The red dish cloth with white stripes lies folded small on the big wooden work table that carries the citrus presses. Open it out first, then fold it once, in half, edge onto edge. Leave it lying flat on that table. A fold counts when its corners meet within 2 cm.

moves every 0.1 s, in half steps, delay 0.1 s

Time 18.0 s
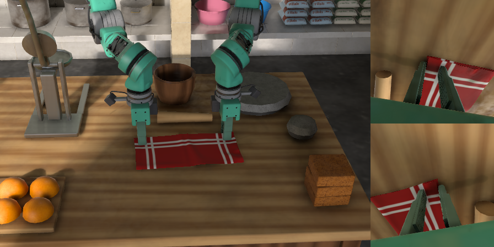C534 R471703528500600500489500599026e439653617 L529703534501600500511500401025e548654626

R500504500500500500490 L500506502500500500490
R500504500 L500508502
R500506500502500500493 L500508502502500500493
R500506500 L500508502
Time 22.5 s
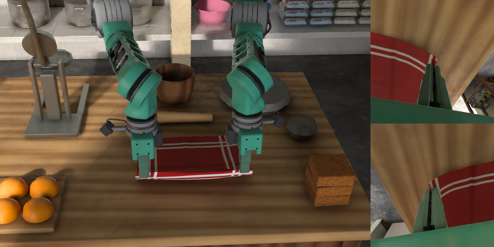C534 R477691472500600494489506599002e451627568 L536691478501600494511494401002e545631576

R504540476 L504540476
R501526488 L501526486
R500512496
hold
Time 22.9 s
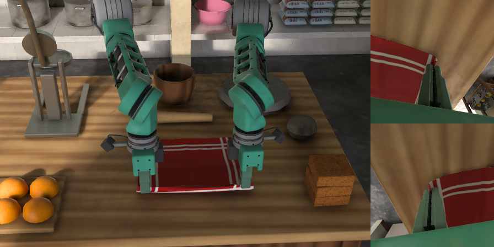C534 R478697468501600494489506599002e453621563 L536697473501600494511494401002e545628571

L500502502
hold
hold
R501496494498500500515 L502496496500500500515
R501492490500500500532 L501492490500500500532
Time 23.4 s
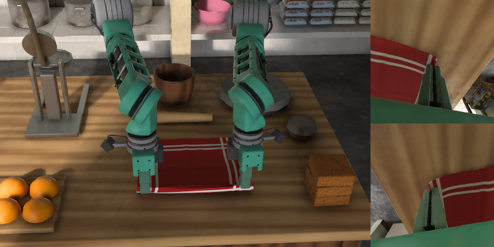C534 R478697468501600493489507599002e452622563 L536697473501600493511493401002e545628571

R501488486 L503488486
R501484486 L501486486
R501478494 L499478494
R500468502 L498466502
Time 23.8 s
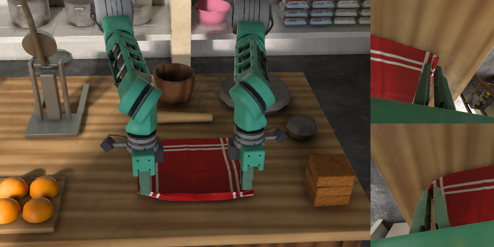C534 R478695466501600493489507599012e453617561 L536696471501600493511493401013e545625569

R499452516 L498452518
R497448534 L495446537
R495464565 L491464565
R493490587 L487490587
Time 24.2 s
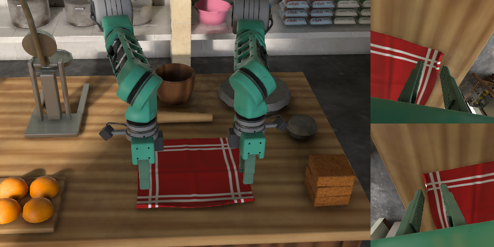C534 R478687468501600493489507599034e452621564 L536687474501600493511493401034e545627573

R493508607 L483508606
R492512615 L482510616
R492510619 L482510620
R492510623 L480512624
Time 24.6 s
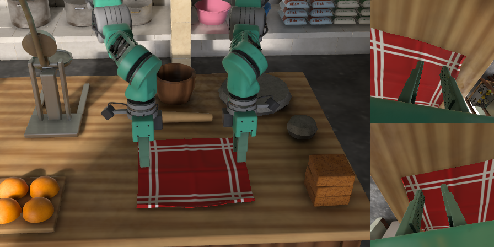C534 R476686487501600493489507599034e449637581 L533686492501600493511493401034e545640589

R490512623 L480514624
R490516623 L482514624
R490522615 L484520618
R491526605 L485526608
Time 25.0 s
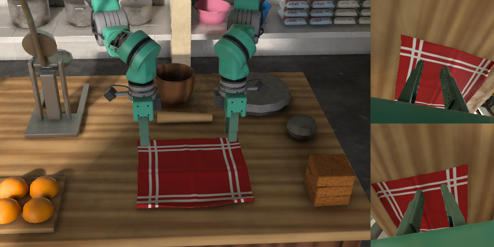C534 R475688510501600493489507599034e444648601 L530688515501600493511493401034e546650610

R491528583 L489528585
R493524561 L493524561
R497514534 L497516534
hold
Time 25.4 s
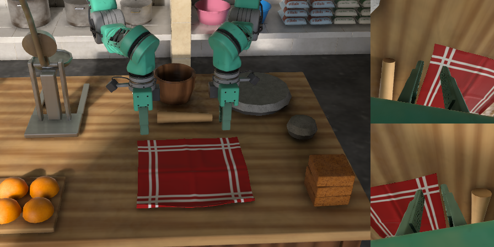C534 R473693527501600493489507599034e440653617 L527693533501600493511493401034e548655626

L498502502502500500500
L500500500
hold
R500504500 L502502500
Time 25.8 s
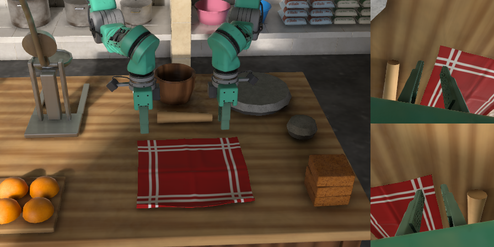C534 R473693528501600493489507599034e439653618 L527694534501600494511494401034e548655627

R500510498 L506508496
R502520496502502500500 L511516491500502500500
R501530494502506500500 L519526486500504500500
R501536494500506500500 L523532484500506500500
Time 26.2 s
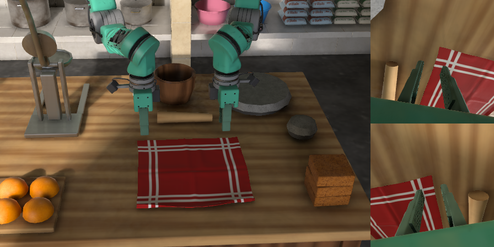C534 R473695528501600494489506599034e439654618 L528695534501600494511494401034e548655627

R502532496 L519534486
R500526498500502500500 L511528493
R500520498 L504524498500502500500
R500518498500500500492 L502518498500502500492
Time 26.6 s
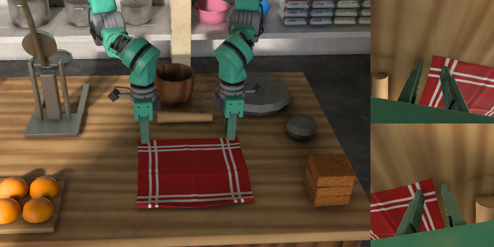C534 R473701527500600494492506600034e439655618 L532701531501600494508494400034e549656626

R500512498 L500512498
R502508498498500500485 L500506498498500500485
R502508496 L502508496
R502508496500500500481 L501508494500500500482
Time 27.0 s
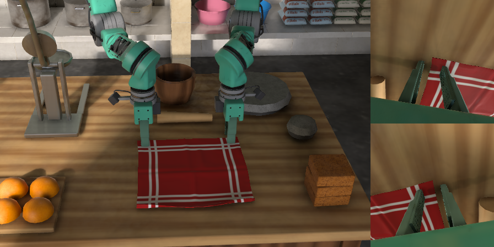C534 R473703527500600494493506600031e439656618 L532703531500600494507494400030e549657626

R499506494 L501506492
R499504492500500500493 L499504492500500500493
R499506494 L499506494
R501506494 L501506494
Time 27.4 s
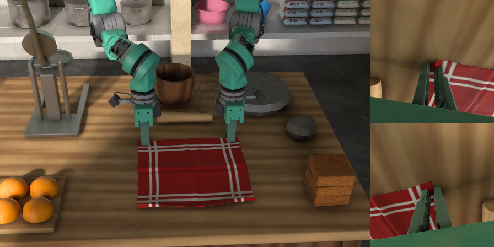C534 R473704526500600494493506600008e440656617 L532704530500600494507494400008e549657625

hold
R500506498
hold
hold
hold
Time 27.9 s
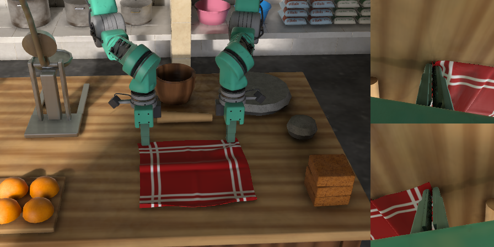C534 R474704525501600494493506600005e440656616 L532704529500600494507494400005e548657624

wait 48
R498496498 L500498500
R499482492 L501484494
R501468486500500500495 L501470488
R502460482 L502458482498500500495
R501470488 L501468486
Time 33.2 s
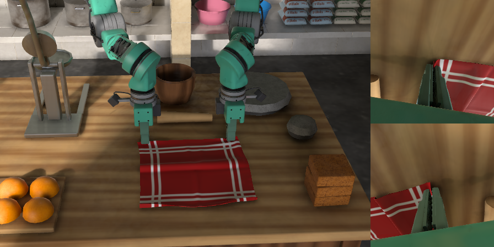C534 R474701524500600494493506600004e440655614 L532702528500600494507494400003e548656623

R499484494
L500498500
hold
hold
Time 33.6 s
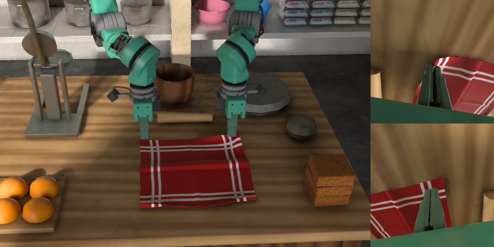C534 R474697522501600494493506600000e441654612 L532698526500600494507494400002e548655621

hold
hold
L500500500
R500500502500500500510
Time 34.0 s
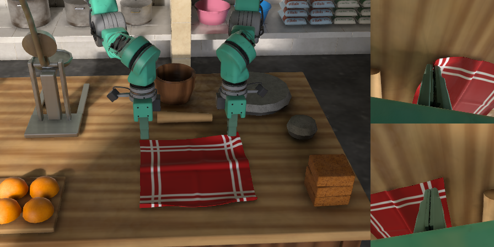C534 R474697522501600494493506600000e441654613 L532697526500600494507494400001e548655621

R502498506
R507494513500500500525
R512492521
R512490525500500500534
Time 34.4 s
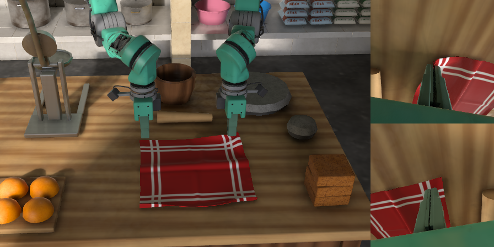C534 R474697523501600494493506600000e441654613 L532697526500600494507494400001e548655621

R510492523
R507492517
R505496510
hold
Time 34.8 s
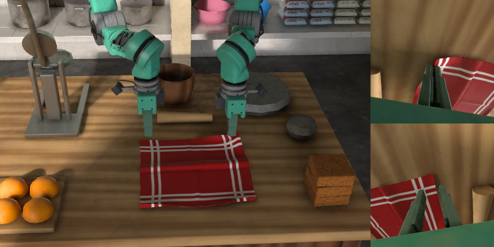C534 R476695527501600494493506600032e440654616 L532697526500600494507494400001e548655621

hold
R500502500
R498512498
R496524496
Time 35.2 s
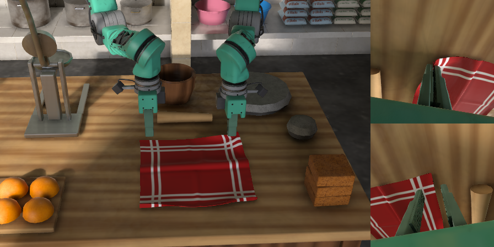C534 R476695528501600494493506600034e440654616 L532697526500600494507494400001e548655621

R494532495
R494532495
R496530496
R498524498
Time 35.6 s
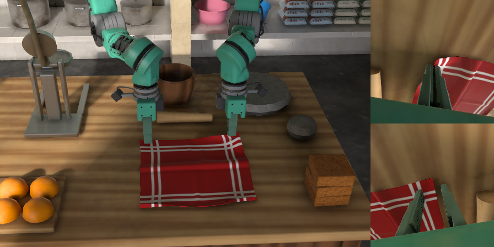C534 R475701527501600494493506600034e440655617 L532697526500600494507494400001e548655621

R500516500
hold
hold
R500506500498500500493
R500506498498500500486
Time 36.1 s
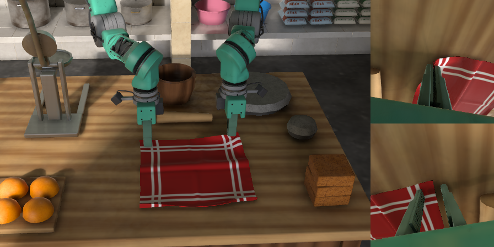C534 R475703527501600494493506600034e440656617 L532697526500600494507494400001e548655621

R500506496
R501508494500500500478
R501510492
R501508492498500500480
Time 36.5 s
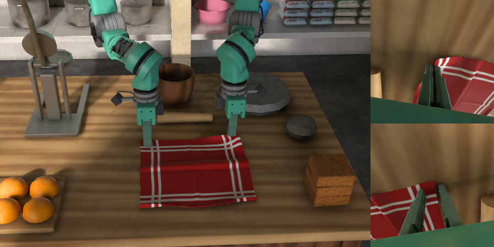C534 R475703526500600495493505600023e440656616 L532697526500600494507494400001e548655621

R501506494
R499506494
hold
hold
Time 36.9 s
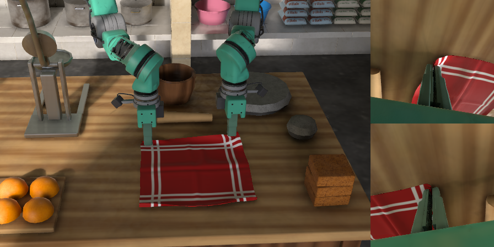C534 R475704525500600494493506600004e440656616 L532697526500600494507494400001e548655621

R500504500
R500504500500500500495
hold
hold
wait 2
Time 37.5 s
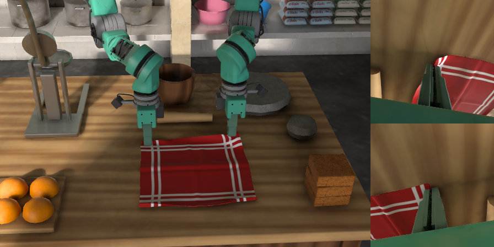C534 R475704525500600493493507600002e440656616 L532697526500600494507494400001e548655621

hold
hold
hold
R500496498
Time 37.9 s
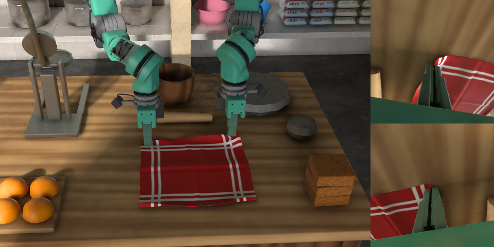C534 R475704525500600493493507600002e440656616 L532697526500600494507494400001e548655621

R499482494
R501468486
R501458484
R501468486
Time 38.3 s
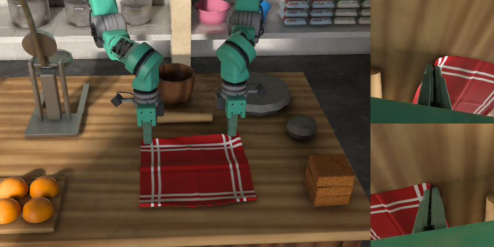C534 R475702524500600493493507600002e441655614 L532697526500600494507494400001e548655621

R499482494
hold
R500498500
hold
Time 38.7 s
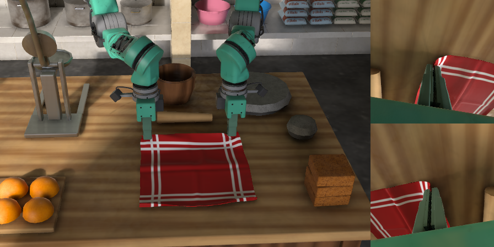C534 R475697522500600494493506600002e441654612 L532697526500600494507494400001e548655621

R502498498 L500498498
R501488494 L501488494
R501472486 L501472486
R502448472 L502448472
R503430460 L503430460
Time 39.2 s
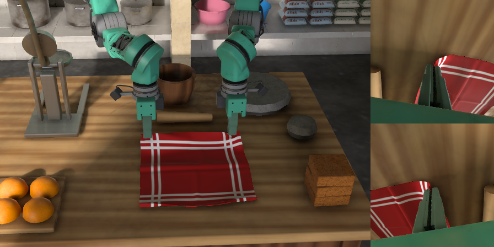C534 R476695521500600493493507600002e442653611 L532695525500600494507494400001e548654620

R505418441 L505418443
R508418425 L506418429
R508434407 L506434409
R509458395 L509456395
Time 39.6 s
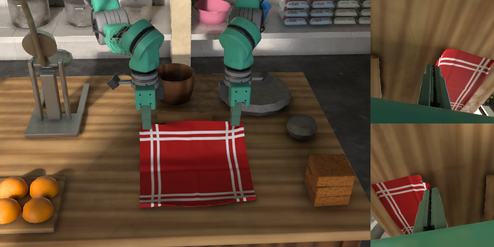C534 R476681511500600494493506600002e445646600 L533681516500600494507494400001e546647608

R509492391 L511490391
R509518393 L509518395
R508544403 L508546405
R507558411 L507560413496500500500
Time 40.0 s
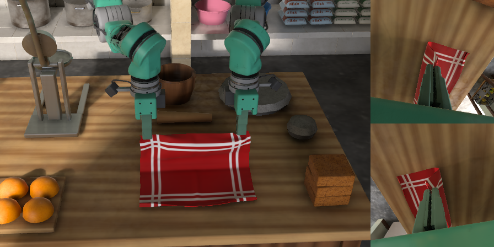C534 R478677491500600495493505600002e450636582 L535677495501600495507495400001e545639590

R508562425496500498500 L506562425
R507558439 L505558439
R506556453 L502554454
R503554462 L503552464
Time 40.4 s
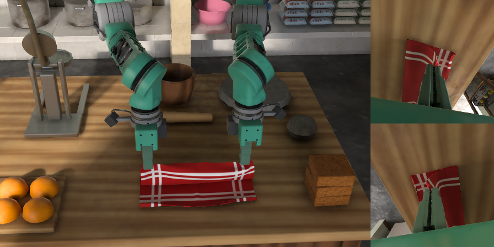C534 R479687476500600494493506600002e452629570 L536688481501600494507494400001e545634578

R503546470 L502546472
R502538478 L500538478
R503524488 L499524488
hold
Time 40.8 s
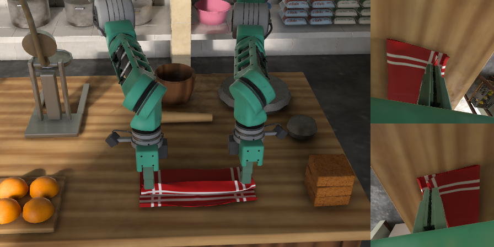C534 R480696469501600493493507600002e453623564 L537696474500600493507493400001e545630573

hold
hold
R500500500 L500500498
hold
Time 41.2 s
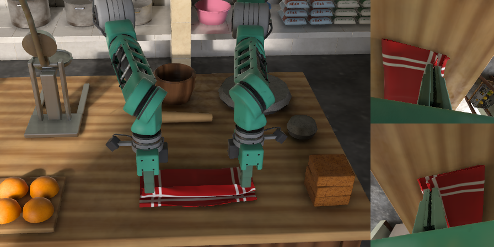C534 R480697469501600493493507599002e454623563 L536697474500600493507493401001e545630573

hold
hold
R500496496500500500515 L502496496500500500515
R501492490500500500532 L501490492500500500532
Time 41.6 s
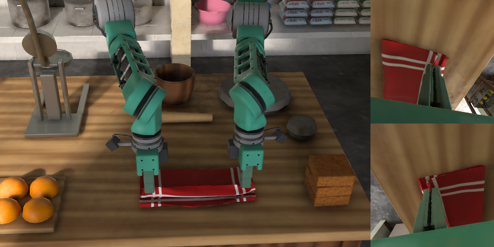C534 R480697469501600493493507599002e453623563 L536697474500600493507493401001e545630572

R501488486 L501486488
R501484486 L501486488
R499480494 L501482492
R500472500 L500472498
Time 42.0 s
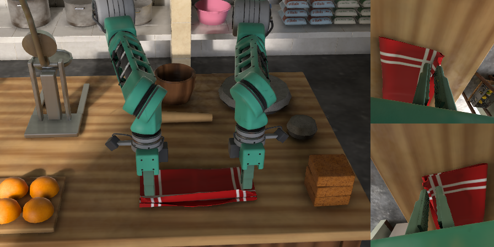C534 R480695466501600493493507599019e454619561 L537695472500600493507493401015e545627571

R499456506 L501454506
R497442514500500500506 L499444516500500500511
R493436537 L501438538
R489442561502500500506 L501442562502500500506
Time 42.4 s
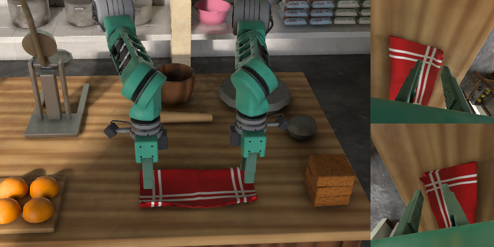C534 R480686468501600492493508599039e453620563 L537686473500600492507492401039e545627572

R487450585 L501448586502500500500
R486452594502500500505 L500452592502500500505
R487454585e487552563 L501454586e504526566
R488460575 L500462574
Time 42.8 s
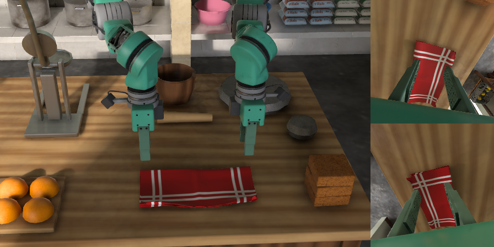C534 R477676483501600492493508599048e451631575 L537676489500600492507492401048e546635583

R493472555 L501470556
R495482539 L499480538
R498492520 L500490520
hold
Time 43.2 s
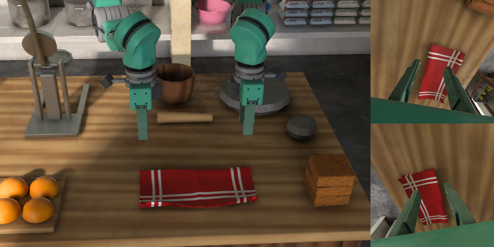C534 R476670493501600493493507599048e449637583 L537670499500600493507493401048e546638592

hold
R500500500
hold
hold
R501510488498500500500
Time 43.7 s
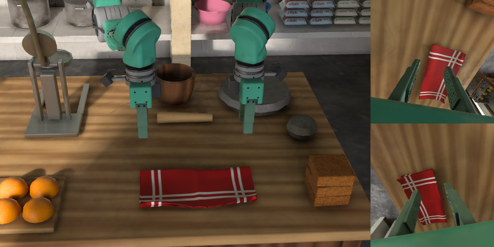C534 R476670494501600493493507600048e449637584 L537670499500600493507493400048e546637592

R506520471498500500491
R512536449496500500500
R516548428494500501482
R519560412492500499500
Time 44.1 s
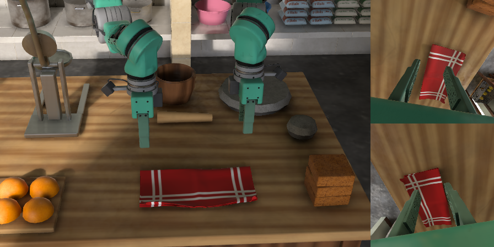C534 R477675487501600492493508599048e449636581 L537670499500600493507493400048e546638592

R520566406490500499474
R518564408490500499500
R517560418490500499500
R513554437
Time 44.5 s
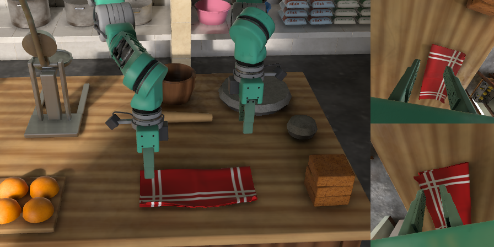C534 R481687470501599487493513599024e452630570 L537670499501600493507493400048e546638592

R506552457
R504546474 L500500502
R503538484
R501530488
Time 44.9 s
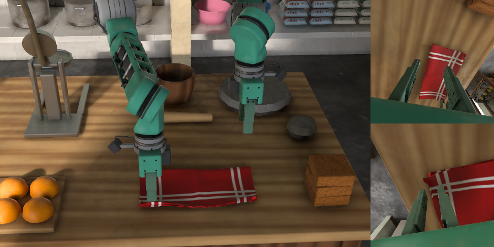C534 R482697463501599485493515599022e455620562 L537670499500600493507493400048e546638592

R499524492
R499514494
Re500500498
Re500510504
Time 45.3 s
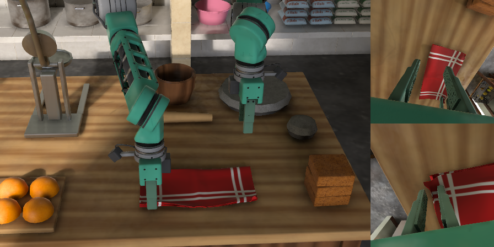C534 R482701461501599485493515599022e455613558 L537670499500600493507493400048e546638593

Re498510504
Re500500502
Re500500502
Re500500502
